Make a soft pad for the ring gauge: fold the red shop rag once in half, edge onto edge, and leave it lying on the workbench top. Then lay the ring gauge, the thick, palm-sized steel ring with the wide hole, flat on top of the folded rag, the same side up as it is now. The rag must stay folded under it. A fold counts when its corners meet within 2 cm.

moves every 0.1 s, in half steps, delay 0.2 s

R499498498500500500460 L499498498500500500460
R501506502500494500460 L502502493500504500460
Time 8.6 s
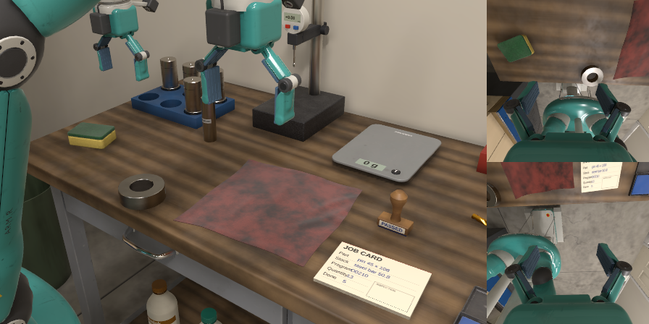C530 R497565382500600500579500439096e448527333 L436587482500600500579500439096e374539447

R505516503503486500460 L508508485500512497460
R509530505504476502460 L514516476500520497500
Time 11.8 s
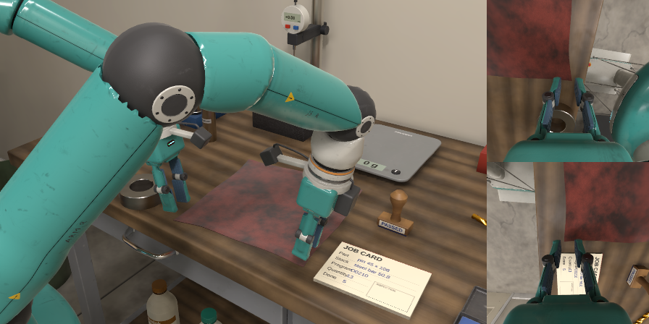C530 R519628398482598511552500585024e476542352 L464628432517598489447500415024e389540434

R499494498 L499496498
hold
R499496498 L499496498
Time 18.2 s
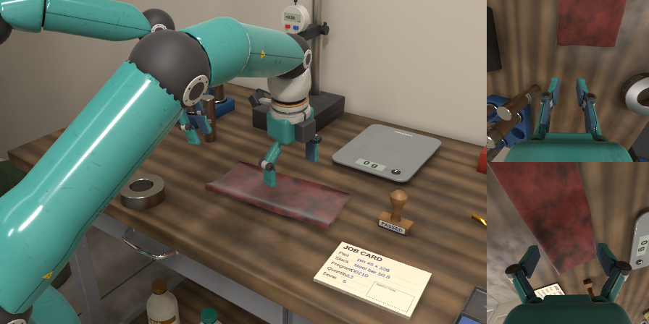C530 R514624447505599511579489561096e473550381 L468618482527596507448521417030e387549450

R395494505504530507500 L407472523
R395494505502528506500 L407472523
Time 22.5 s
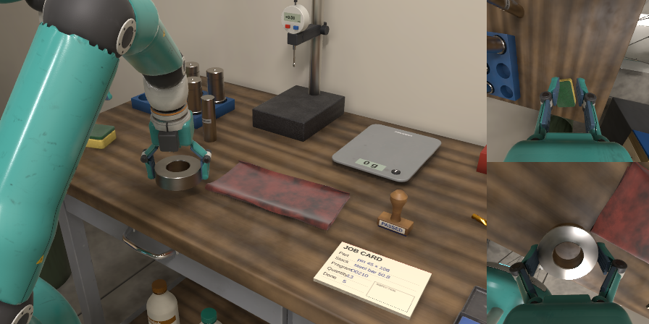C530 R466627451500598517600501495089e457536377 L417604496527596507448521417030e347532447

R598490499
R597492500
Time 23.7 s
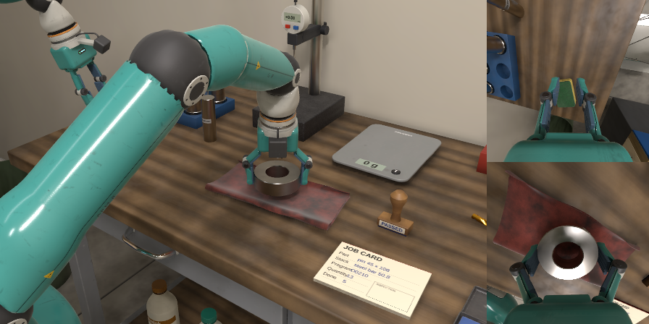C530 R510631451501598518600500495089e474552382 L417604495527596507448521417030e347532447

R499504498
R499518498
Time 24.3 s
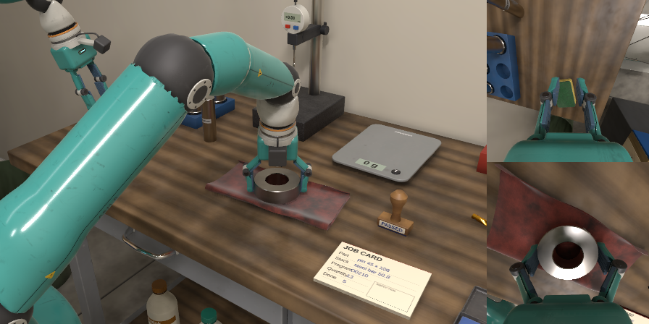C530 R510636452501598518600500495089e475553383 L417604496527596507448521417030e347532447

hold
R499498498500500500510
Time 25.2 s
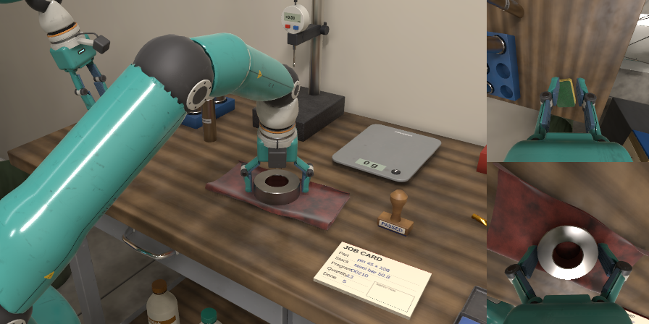C530 R510636451501598518600500495096e475553382 L417604495527596507448521417030e347532447

R497444471
R497444453
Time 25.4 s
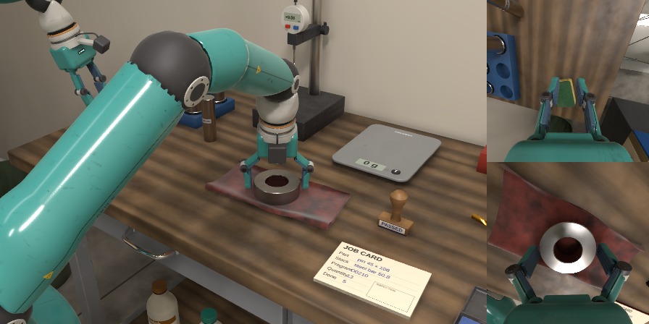C530 R510632450501598518600500495096e474551381 L417604495527596507448521417030e347532447

R496444436
R495444431
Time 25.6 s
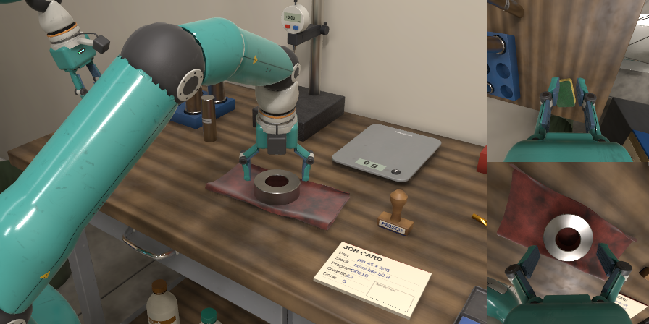C530 R510626447501598518600500495096e473548378 L417604495527596507448521417030e347532447

R495448434
R497460450
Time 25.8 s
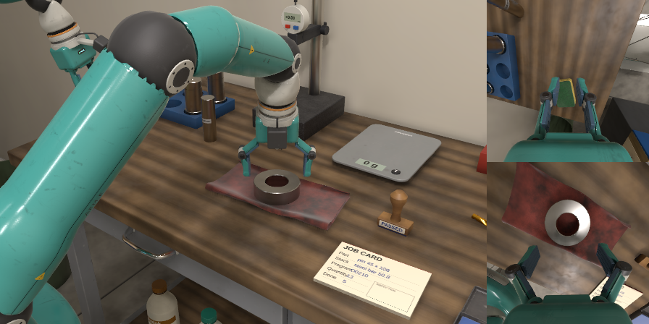C530 R509620440501598518600500495096e471543372 L417604495527596507448521417030e347532447

R499474467
R497486484
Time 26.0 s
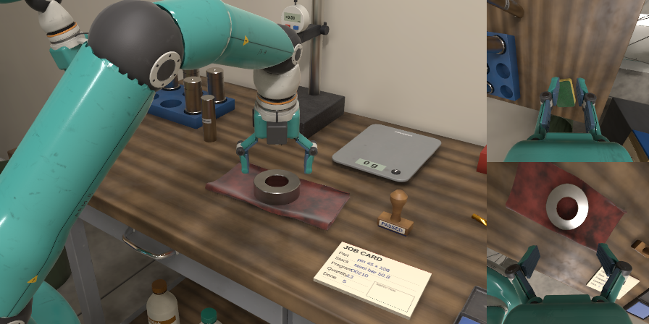C530 R509615433501598518600500495096e469539365 L417604495527596507448521417030e347532447

R499494496
hold
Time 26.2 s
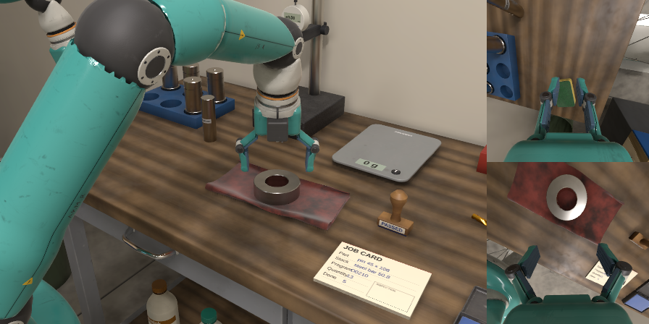C530 R509612429501598518600500495096e467537361 L417604495527596507448521417030e347532447

hold
hold
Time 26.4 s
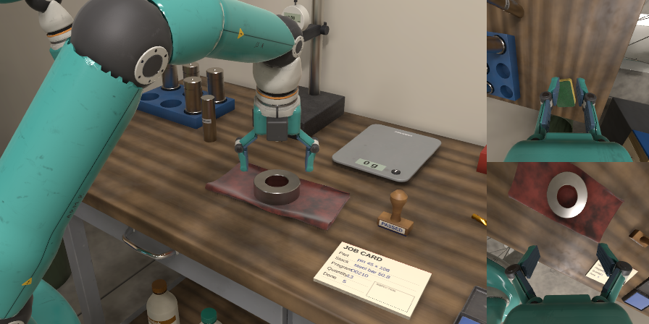C530 R509611429501598518600500495096e467537362 L417604495527596507448521417030e347532447

hold
hold
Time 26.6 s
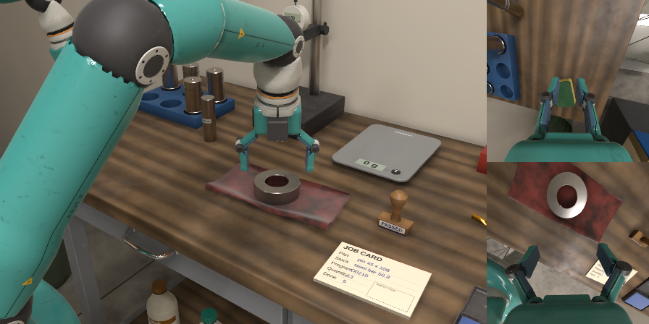C530 R509612429501598518600500495096e467537362 L417604495527596507448521417030e347532447

R499498498
hold
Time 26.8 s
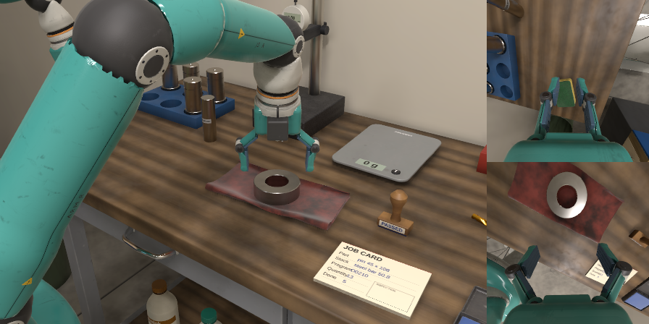C530 R509612429501598518600500495096e467537362 L417604495527596507448521417030e347532447

hold
hold
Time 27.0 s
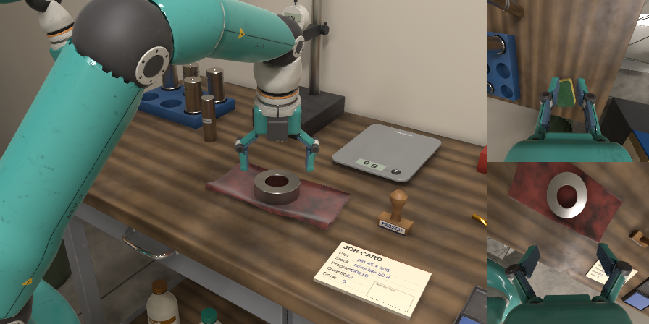C530 R509612429501598518600500495096e467537362 L417604495527596507448521417030e347532447

hold
hold
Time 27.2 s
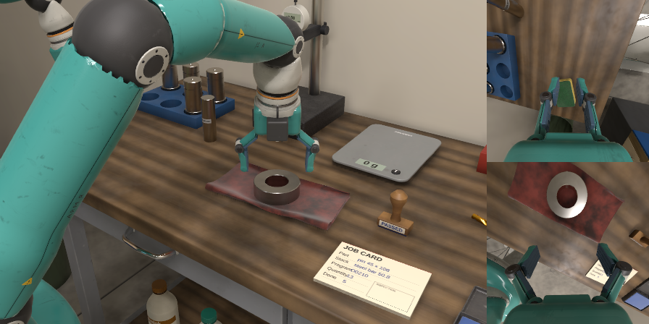C530 R509612429501598518600500495096e467537362 L417604495527596507448521417030e347532447

done
